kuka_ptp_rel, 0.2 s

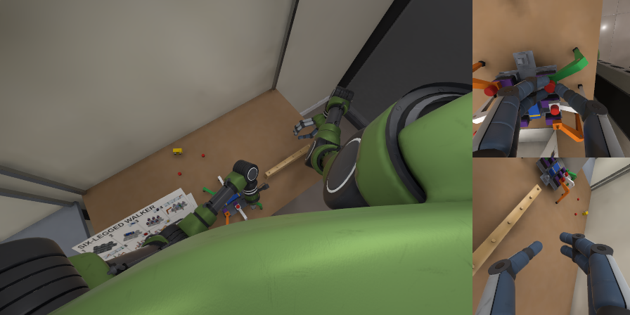R joints 45 25 58 0 -106 -117, 426 -458 183, 1 81 -59, 44 53 73, 27, tips 0 -22 146, 12 21 147, -12 22 147. L joints -59 4 81 35 -104 64, 219 -126 103, 1 0 -100, -100 -4 -1, 8, tips 0 14 145, 12 -11 146, -12 -11 146. Torso joints 845. Base. Camera 88 -21 1006, 36 -12 -93, -32 -95 0

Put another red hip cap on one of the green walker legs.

R: GRIP(27.1)
L: PTP_REL {A1 -0.03, A2 0.20, A3 -0.63, A4 0.15, A5 0.18, A6 -0.11}
L: GRIP(0.0)
